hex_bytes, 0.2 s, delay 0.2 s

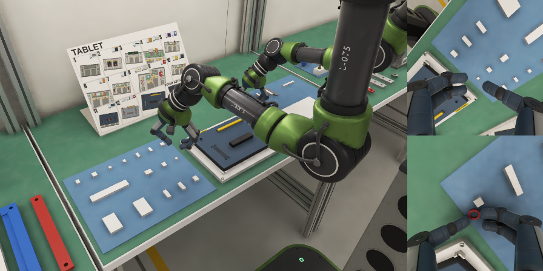R 193 720 1059, -3 100 -1, 99 3 16, 17, tips 0 -17 129, 12 17 131, -12 18 130. L -68 621 703, 0 100 0, -99 0 17, 23, tips 0 20 129, 12 -20 130, -12 -20 131. Base. Camera 722, 1 64 77, 100 -2 0

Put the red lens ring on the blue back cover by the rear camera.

800800800800800800FFF8008238028007D58028007D5801800800800800800800D0E800800800800800800800800800800800800
